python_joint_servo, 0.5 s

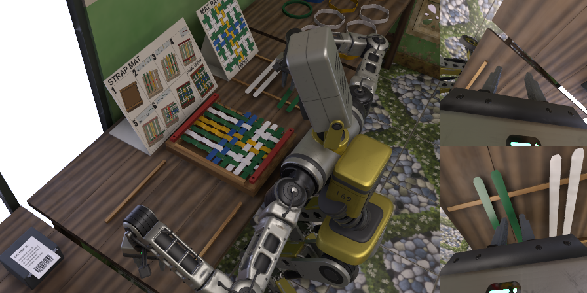R joints 90 81 -79 123 -84 99 -50, 340 -338 50, 0 0 -100, 100 3 0, 25. L joints 110 104 -84 104 92 -115 -62, 257 537 106, 0 -1 -100, 88 48 0, 50. Torso joints 234. Base. Camera -202 878 1206, 38 -53 -76, -82 -58 0
right.servo_j([1.566, 1.420, -1.376, 2.143, -1.467, 1.724, -0.865])
right.gripper.move(0.025)
left.servo_j([1.913, 1.823, -1.466, 1.810, 1.598, -2.016, -1.077])
left.gripper.move(0.050)
torso.move(0.234)
base.move(0.000, 0.000, 0.000)

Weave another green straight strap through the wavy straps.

right.servo_j([1.523, 1.690, -1.348, 2.029, -1.487, 1.723, -1.249])
